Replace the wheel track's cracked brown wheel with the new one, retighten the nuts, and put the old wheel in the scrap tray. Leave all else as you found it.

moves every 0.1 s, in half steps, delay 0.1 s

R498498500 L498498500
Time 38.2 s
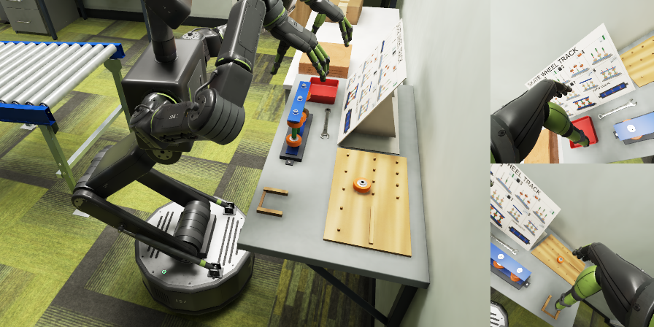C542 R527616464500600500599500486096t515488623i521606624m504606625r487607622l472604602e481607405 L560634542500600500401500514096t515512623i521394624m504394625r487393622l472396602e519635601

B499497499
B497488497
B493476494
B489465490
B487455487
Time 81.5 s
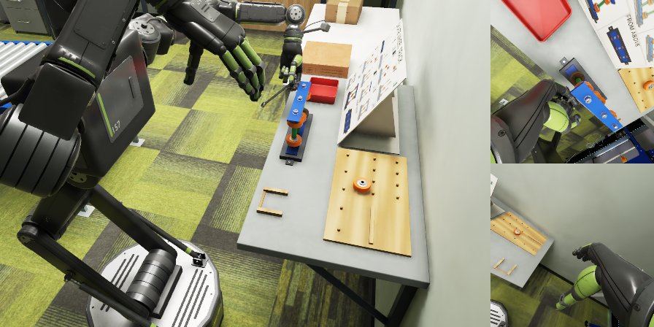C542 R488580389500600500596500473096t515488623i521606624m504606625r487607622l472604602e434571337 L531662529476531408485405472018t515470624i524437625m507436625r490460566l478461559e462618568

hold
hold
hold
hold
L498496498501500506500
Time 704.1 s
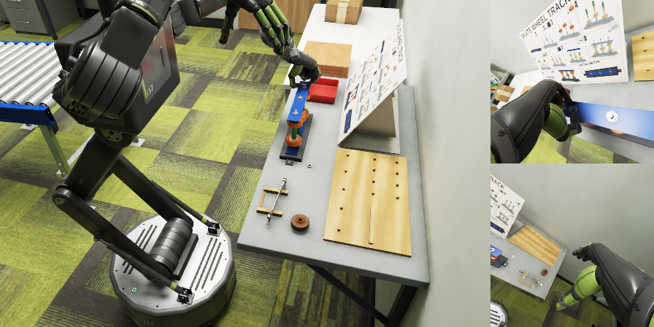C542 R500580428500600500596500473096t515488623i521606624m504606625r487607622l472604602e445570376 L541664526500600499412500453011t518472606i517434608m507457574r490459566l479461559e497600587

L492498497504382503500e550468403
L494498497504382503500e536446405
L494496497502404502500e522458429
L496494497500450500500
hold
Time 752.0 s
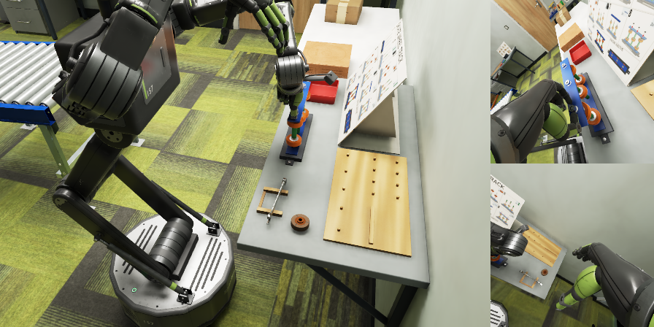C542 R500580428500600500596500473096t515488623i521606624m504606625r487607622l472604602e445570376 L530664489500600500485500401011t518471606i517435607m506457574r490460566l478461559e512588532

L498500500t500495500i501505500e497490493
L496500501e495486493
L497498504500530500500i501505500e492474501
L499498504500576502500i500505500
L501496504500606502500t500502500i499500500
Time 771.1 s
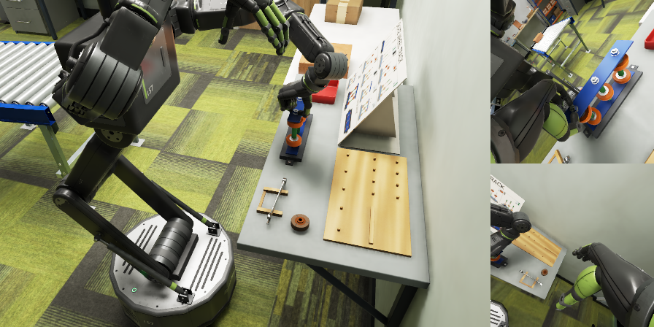C542 R500580428500600500596500473096t515488623i521606624m504606625r487607622l472604602e445570376 L530665488500600500578500438010t519472607i518438607m507456563r490458556l478459551e515602534

Li500499500m500500506r500501504l501501503
L498498502500482500500m500500506l501501506
L500498500500436500500r500502503e500504522
L502498500500400500500m500500503r500502503l500501504
L502498500500386500500r500501503l500500502e499508567
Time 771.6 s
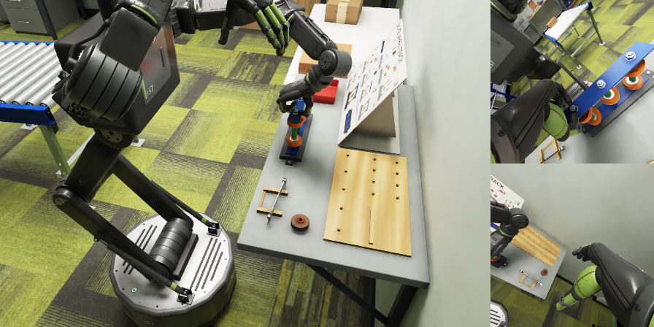C542 R500580428500600500596500473096t515488623i521606624m504606625r487607622l472604602e445570376 L530665487500600500593500464011t518472607i518435607m507456573r491460563l479461558e515603536

L502498502498382500500l500500501
L502498502498382500500r500499501e486498599
L500498502498382500500m500500501r500499501
L500496502500382500500r500499501e469484602
L502496502498384500500
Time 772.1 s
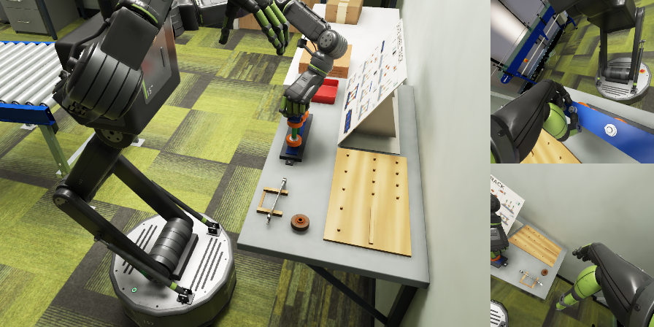C542 R500580428500600500596500473096t515488623i521606624m504606625r487607622l472604602e445570376 L531665487501600501575499566011t518471607i518435607m507456574r491460565l479461560e512603559

L502498502498390500500e463468577
L502498502498400500500
L500494500498418500500
L498496500498436500500e479452515
L498498500498444498500
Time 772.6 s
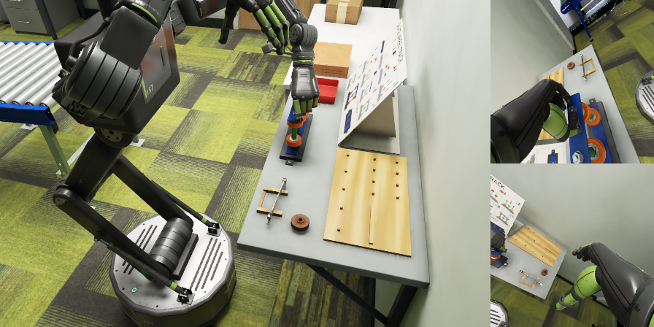C542 R500580428500600500596500473096t515488623i521606624m504606625r487607622l472604602e445570376 L532665488500600501495499600011t518471607i518435607m507456574r491460566l479461560e504594576

L498498502500446498500
L496496501500448500500e490438476
L496498501500450500500e496470485
L496498501500452500500e502506502
L500498502500452500500e506530511
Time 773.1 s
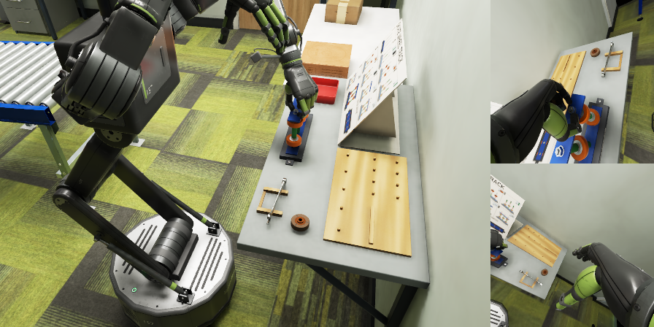C542 R500580428500600500596500473096t515488623i521606624m504606625r487607622l472604602e445570376 L531665488500600501449500586011t518471607i518435607m507456574r491460566l479461560e500580574

L502498502500450500500e510542512
L500498502500432500500e520560501
L498498502500408500500
L497498504500394498500
L496498499500388498500
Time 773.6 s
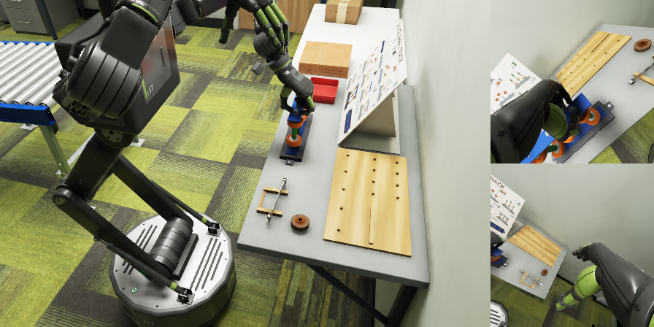C542 R500580429500600500596500473096t515488623i521606624m504606625r487607622l472604602e445570376 L532665489499600500407499537011t518471607i518435607m507456574r491460566l479461560e504591573

L494498499500382500500e536498390
L494498501502382500500e527490385
L494498501502382500500
L492500501502382500500e512502403
L492500501502384502500e501482409
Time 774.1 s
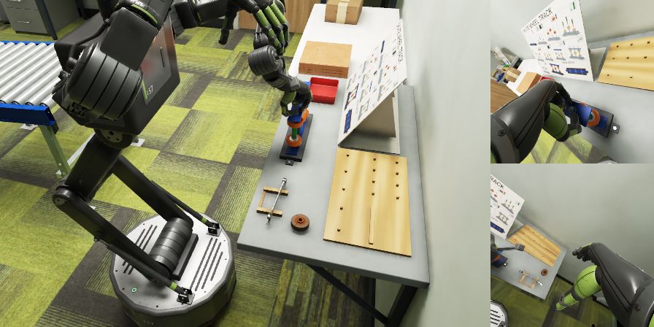C542 R500580428500600500596500473096t515488623i521606624m504606625r487607622l472604602e445570376 L531665489500600499424500435011t518471607i518435607m507456574r491460566l479461560e512591548

L494498499502384502500e490464413
L494496497502412502500
L496496497500460500500e496494473
L497498504500490500500
hold
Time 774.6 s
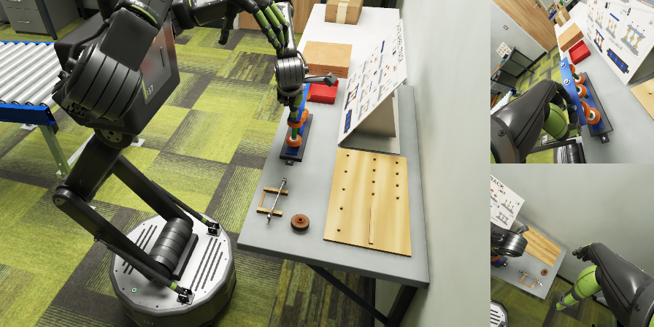C542 R500580428500600500596500473096t515488623i521606624m504606625r487607622l472604602e445570376 L530665489500600500485500401011t518471607i518435607m507456574r491460566l479461560e512587531

hold
hold
Lt500495500i501505500
L500498500500508500500
L500498502500548500500i500505500
L499498504500592500500i500504500
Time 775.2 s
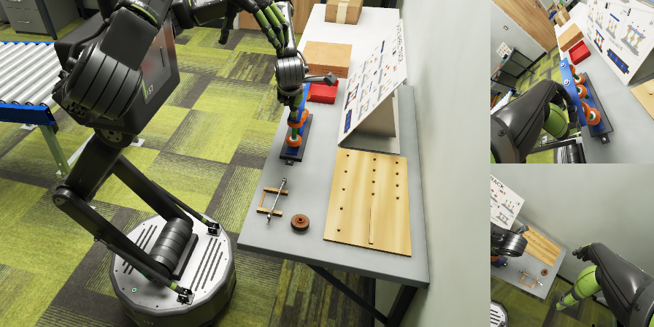C542 R500580428500600500596500473096t515488623i521606624m504606625r487607622l472604602e445570376 L530665489500600500483500401006t518468607i518439608m507456574r491460566l479461560e511587531

L499496504500612500500t500498500i499500500e491470555
L502496502500616500500t500501499i501502499
L502498502500616500500t500498497i501504497m500500498r499500498l500500498e486480583
L502498500500616500500t500495496i501507496m500500497r500500497l501500497
L500498498498614502500m500500497
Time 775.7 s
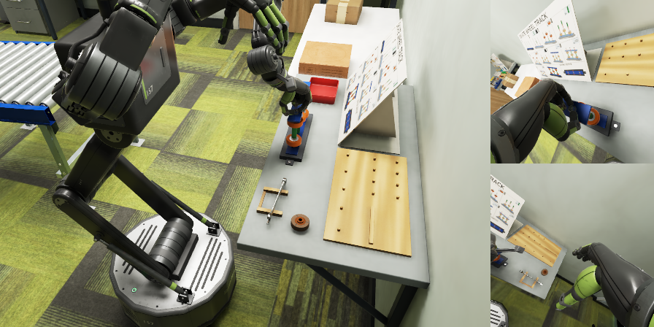C542 R500580428500600500596500473096t515488623i521606624m504606625r487607622l472604602e445570376 L531665489500600501409500459004t518467606i519441607m507456574r490460565l479461559e509581546

L500498498498610502500t500494498i501507497m500500497r500500497l501499497e479530614
L500498498498604500500m500500497r500500497
L500498498498598498500m500500497l500500498
L500500498500586498500i501507497m500500497r500500497l500500498e476496545
L500500500500568500500t500493497m500500497l500500498
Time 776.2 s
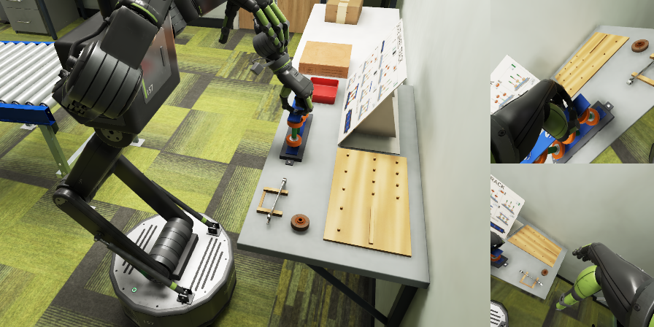C542 R500580429500600500596500473096t515488623i521606624m504606625r487607622l472604602e445570376 L531665489500600500417500556002t518466606i519442607m507456569r490460560l479460555e503585572

L500498500500556500500
L500498498500552500500m500500497r499499498l500499498
L500498498500552500500e504528511
L500498498498554500500e508564524
L501498496498556500500m500499498r500499499l500499499e513584520
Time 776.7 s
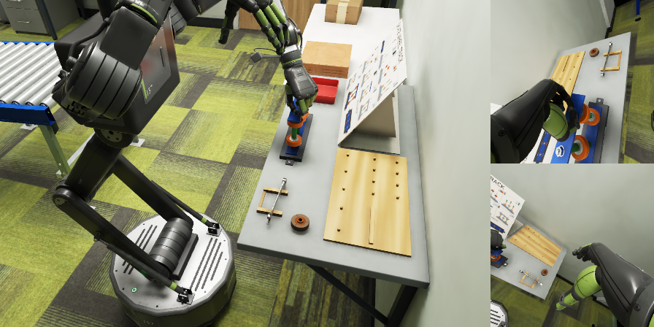C542 R500580428500600500596500473096t515488623i521606624m504606625r487607622l472604602e446570376 L531665488500600501459499591001t518466606i519443607m507456564r490459557l478459552e501585576

L499498496500558500500e515582509
L499498496500562502500e517576493
L499498496502578502500i501506497r500498499e525580472
L497498495502598500500
L496500497500612500500
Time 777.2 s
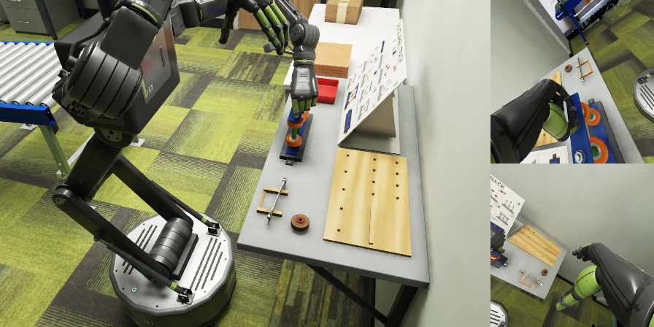C542 R500580428500600500596500473096t515488623i521606624m504606625r487607622l472604602e446570376 L531665488500600500517500599002t518466606i519443607m507455563r490458556l478458551e505606577

L494500497500618502500
L494498497502618502500
L494498497502618500500e531494385
L492498497502618500500
Re500500500 L492498499504618501500e513478399
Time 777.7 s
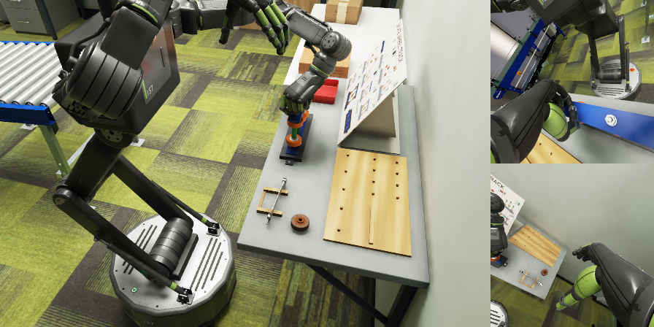C542 R500580428500600500596500473096t515488623i521606624m504606625r487607622l472604602e446570376 L531665488501600499594500533002t518466606i519443607m507455563r490457556l478458551e514612554

L492498499504620501500e503454407
L492498501504616499500t500495498i501506498e498448423
L494498501504578501500t500498499i500503499e496466453
L496496499504534501500t500501500i500499500
L496498499t500503501i500497500
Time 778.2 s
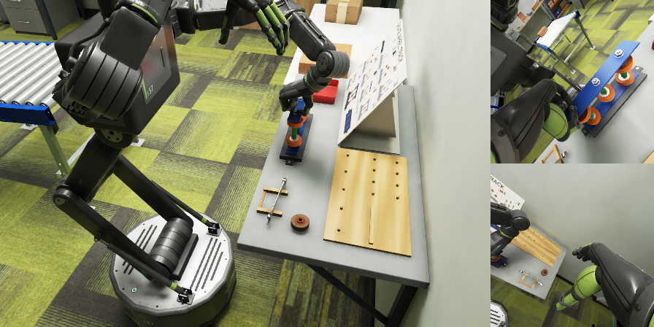C542 R500580428500600500596500473096t515488623i521606624m504606625r487607622l472604602e445570376 L530665488500600499581500441002t519466606i518443607m507455563r490457556l478458551e515602534

Lt499505500i499496499
L496498501t499506502i499494500m500501504r500502504l501502502
Lt499503500m500501506l501502503
L497498504500500500500m500500506r500502507l501502506
L499498504500498500500m499500506
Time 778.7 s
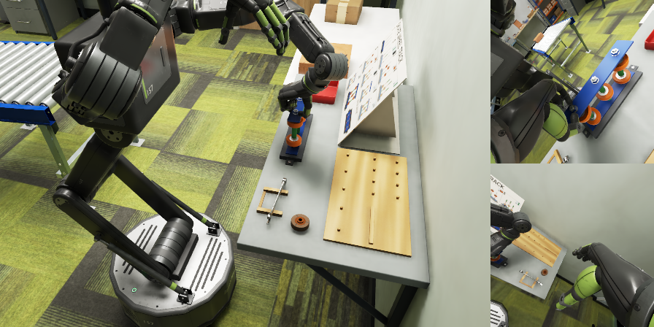C542 R500580428500600500596500473096t515488623i521606624m504606625r487607622l472604602e445570376 L530665488500600500578500438011t518472607i518436607m507456566r490459559l479460553e515602533

L500498502500462500500m499500505l500501503
L500498500500414500500t500499500m500501504r500500502l500500502e502512535
L500500500500388500500m500500502r500500502l500500502
L502500500500384500500m500500502r500500502e496504576
L502498502498384500500r500500502
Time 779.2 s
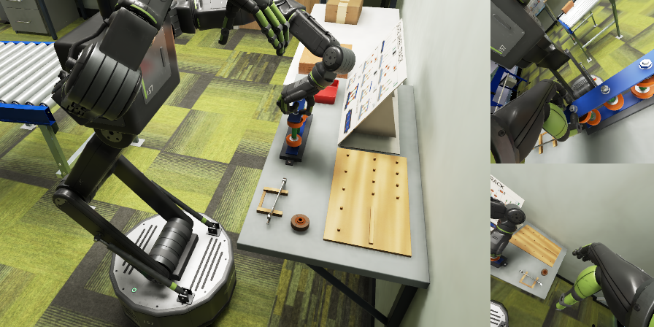C542 R500580428500600500596500473096t515488623i521606624m504606625r487607622l472604602e445570376 L530665488500600501599500485011t518471607i517435608m506457573r490459564l479461558e515604541

L502496502498382500500e481494604
L500498502498382500500
L500496502498382500500e465482602
L500498502498388500500
L502498500498394500500e463460567
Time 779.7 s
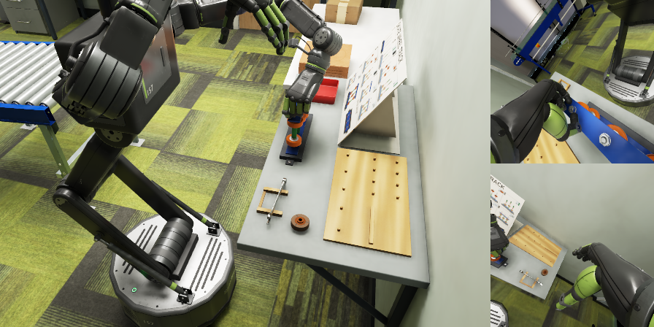C542 R500580428500600500596500473096t515488623i521606624m504606625r487607622l472604602e445570376 L531665488500600501559499581010t518471607i517435607m506457574r490459566l479461559e509601567

L500496500498408500500
L498496500498430500500
L498498500498444498500
L498498500500448498500e486432488
L498496500500448500500
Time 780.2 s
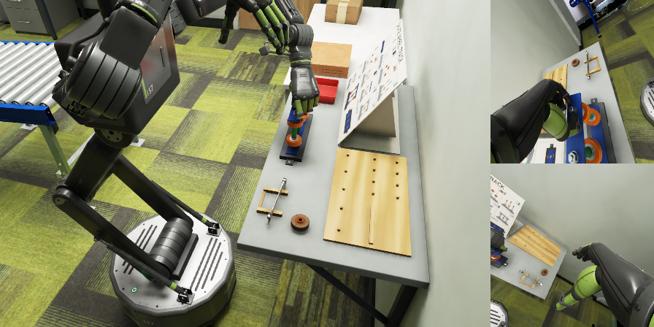C542 R500580428500600500596500473096t515488623i521606624m504606625r487607622l472604602e445570376 L532665488500600500486500599010t518471607i517435608m506457574r490459566l479461559e502590577

L498496502500452500500e488428462
L495498503500456500500e492458476
L496498501500458500500e500500498
L498500502500458500500e508530513
L500500502500458500500e512544516
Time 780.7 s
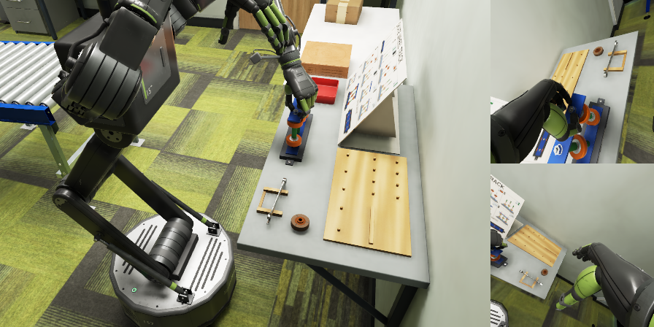C542 R500580428500600500596500473096t515488623i521606624m504606625r487607622l472604602e445570376 L531665488500600500446500584010t518471607i517435608m506457574r490459566l479461559e500577571

L500498502500446500500e516552511
L498498502500422500500
L498496502500404500500
L496496499500392500500
L494498499502386500500
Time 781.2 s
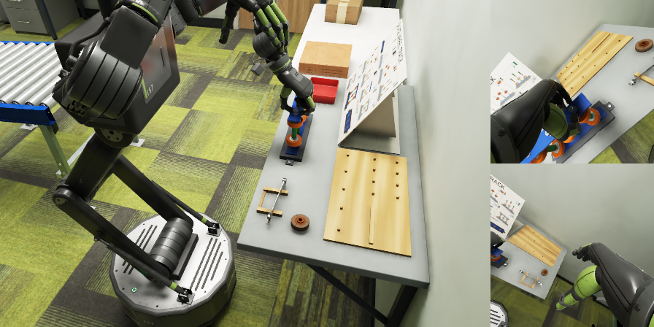C542 R500580429500600500596500473096t515488623i521606624m504606625r487607622l472604602e445570376 L532665489500600500407500537010t518471607i517435607m506457574r490459566l479461559e505586569

L494500501502382500500e531498387
L494500501502382500500
L494498501502384500500e513500399
L492500501502384500500
L492498499502382500500e502508423
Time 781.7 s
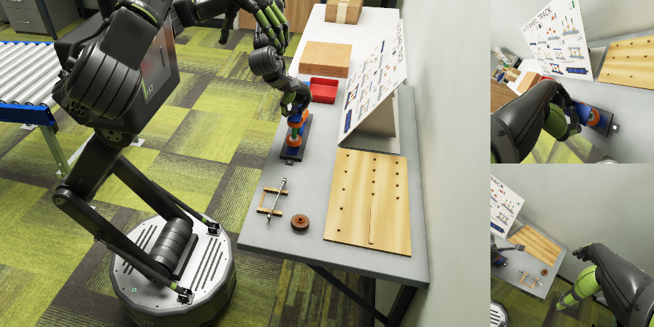C542 R500580428500600500596500473096t515488623i521606624m504606625r487607622l472604602e445570376 L531665489500600499424499435010t518471607i517435608m506457574r490459566l479461559e512587543

L492498499502394502500e498502437
L496496499500436500500e498498465
L498498502500478500500
hold
hold
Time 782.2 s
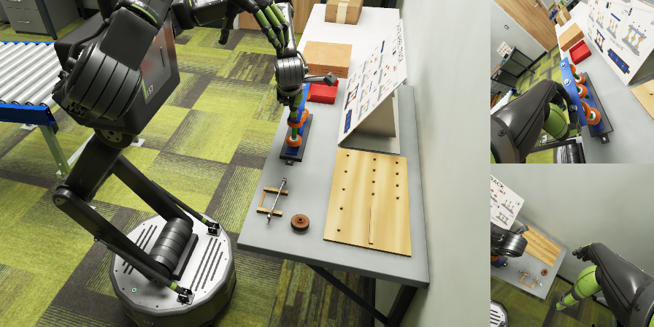C542 R500580428500600500596500473096t515488623i521606624m504606625r487607622l472604602e445570376 L530665489500600500486500401010t518471607i517435608m506457574r490459566l479461559e512588531

Lt500495500i501505500
L498496502500508500500
L500496502500548500500
L502498502500592500500i500505500
L501498504500612500500i500502500e493474556
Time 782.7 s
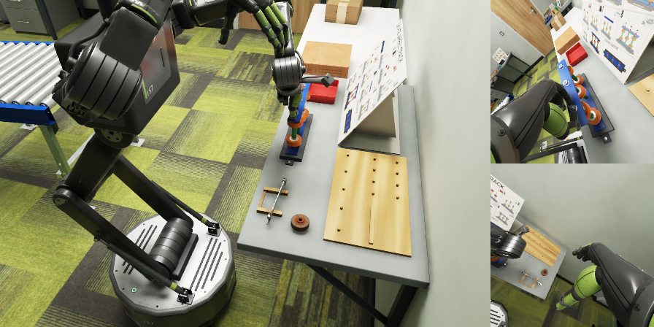C542 R500580428500600500596500473096t515488623i521606624m504606625r487607622l472604602e445570376 L530665489500600500471500404004t518467607i518439608m506457574r490459566l479461559e512587533

L502498502498616500500t500501499i500503499m500500499r500500499
L502498502498616500500t500498497i501505497m500500497r500500497l500500498e486480583
L502498502500616500500t500495496i501506496l501500497
L500498500500616500500m500500497r500500497e477498604
L500498498500614500500t500494498i501507497m500500497r500500497l501499497
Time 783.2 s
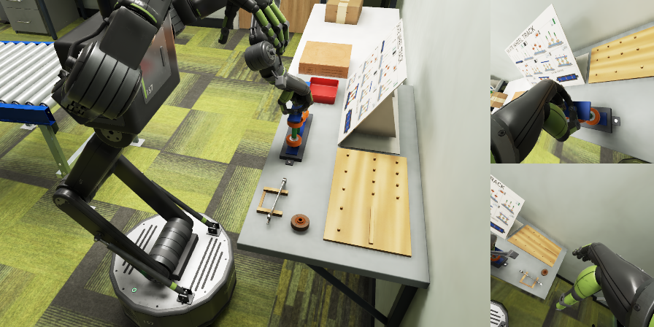C542 R500580428500600500596500473096t515488623i521606624m504606625r487607622l472604602e445570376 L531665489500600500402500480002t518466605i518442607m506457572r490459564l479461557e509582553

L500496498498606500500m500500497r500500497e469508590
L500496498498598500500m500500497r500500497l500500498
L498496498500584500500t501493498i501507497m500500497r500500497l500500498
L498498498500564500500m500500497l500500498e484478512
L498498498498552500500m500500497r500499497l500499498
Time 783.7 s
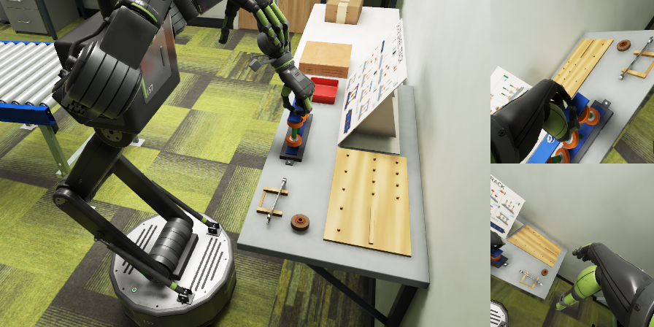C542 R500580428500600500596500473096t515488623i521606624m504606625r487607622l472604602e445570376 L531665489500600501427499568001t517465605i518442607m506456567r490460559l479460554e502582573

L498496498498548500500e496492499
L498498498500548500500m500499498l500499499e504524513
L499498496500550500500m500499498r499499499l500499499e510560526
L499498496500554500500e514582529
L497496495498558500500e515590519
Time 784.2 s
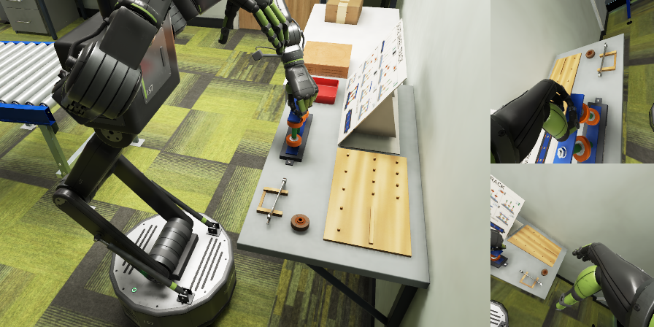C542 R500580428500600500596500473096t515488623i521606624m504606625r487607622l472604602e445570376 L531665488500600501465499594002t517466606i518443607m506456563r490459557l478459551e501585576

L497496495498558500500e515580505
L497498495500568500500e520582487
L495498495502588498500e528576464
L495498495502604500500
L495498495502614500500
